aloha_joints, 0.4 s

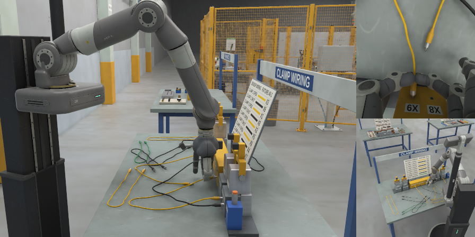R joints -8 62 18 96 -45 31 -73, 570 211 891, 1 1 -100, -43 90 0, 0, tips 0 -13 159, 30 95 176, 0 7 161, -30 95 176. Torso joints 969. Base. Camera 934 -948 1409, -37 90 -22, 92 38 0
[-0.143, 1.087, 0.314, 1.680, -0.780, 0.539, -1.272, 0.00, 0.000, -0.013, 0.159, 0.030, 0.095, 0.176, 0.000, 0.007, 0.161, -0.030, 0.095, 0.176, 0.969, 0.000, 0.000, 0.000]

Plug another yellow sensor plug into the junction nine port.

[-0.148, 1.064, 0.311, 1.702, -0.784, 0.508, -1.255, 0.00, 0.000, 0.001, 0.149, 0.030, 0.094, 0.176, 0.000, -0.014, 0.146, -0.030, 0.095, 0.176, 0.970, 0.000, 0.000, 0.000]
